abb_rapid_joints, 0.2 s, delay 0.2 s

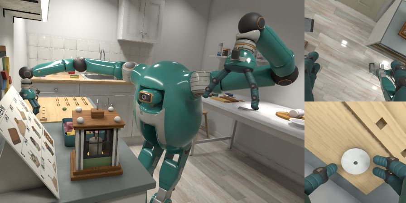R joints 76 83 -77 54 -75 76 54, 491 -609 36, 0 0 -100, -40 92 0, 62, tips 0 -40 139, 12 38 140, -12 39 140. L joints 116 124 -69 117 -67 99 -67, 325 453 338, 30 0 -95, 0 -100 0, 126, tips 0 75 145, 12 -74 147, -12 -74 147. Torso joints 457. Base. Camera 955 643 451, -77 -59 -23, -62 77 10
T_ROB_R: MoveAbsJ [76.2,82.9,-77.1,54.2,-74.7,76.3,53.9], vmax, fine, tool0;
T_ROB_R: g_MoveTo 61.6;
T_ROB_R: Set_thumb [0.0,-40.2,138.8];
T_ROB_R: Set_index [11.5,38.4,139.8];
T_ROB_R: Set_middle [-11.5,38.5,140.3];
T_ROB_L: MoveAbsJ [116.3,124.3,-68.6,116.8,-66.8,99.1,-67.0], vmax, fine, tool0;
T_ROB_L: g_MoveTo 126.1;
T_ROB_L: Set_thumb [0.0,75.1,145.4];
T_ROB_L: Set_index [11.5,-74.1,146.5];
T_ROB_L: Set_middle [-11.5,-74.1,146.5];
Set_torso [457.1];
Set_base [0.0,0.0,0.0];

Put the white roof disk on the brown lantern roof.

T_ROB_R: MoveAbsJ [74.5,81.5,-77.2,53.1,-74.5,74.4,53.5], vmax, fine, tool0;
T_ROB_R: g_MoveTo 61.8;
T_ROB_R: Set_thumb [0.0,-40.4,138.8];
T_ROB_R: Set_middle [-11.5,38.8,140.3];
